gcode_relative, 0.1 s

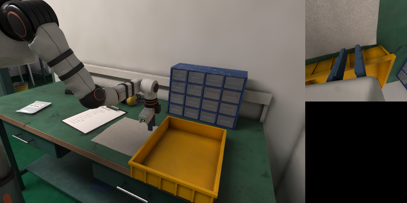R 435 -372 876, 14 -4 -99, 99 11 13, 27. Camera -260 -701 1329, 83 40 -39, 45 -89 4

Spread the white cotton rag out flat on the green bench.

G91 G1 X-20.2 Y0.7 Z3.2 A-0.1 B0.6 C3.1 S40.3
